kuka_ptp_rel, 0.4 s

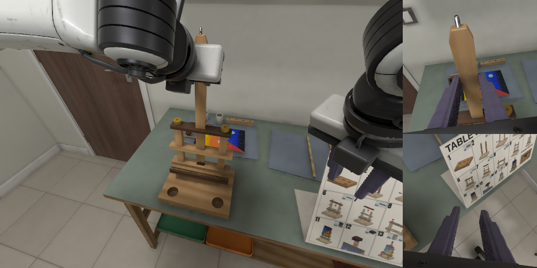R joints 144 27 -119 122 -68 86 123, 386 -188 1122, 27 -36 -89, -71 -70 7, 34. L joints 121 39 -93 126 -120 88 89, 527 127 1222, 86 3 -52, 3 -100 -1, 29. Torso joints 398. Base. Head 15 40. Camera 152 22 1377, 74 20 -64, 26 -97 0

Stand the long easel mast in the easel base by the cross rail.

L: PTP_REL {A1 -4.01, A2 -0.10, A3 -4.46, A4 3.41, A5 -6.96, A6 -0.84, A7 5.18}
L: GRIP(0.0)
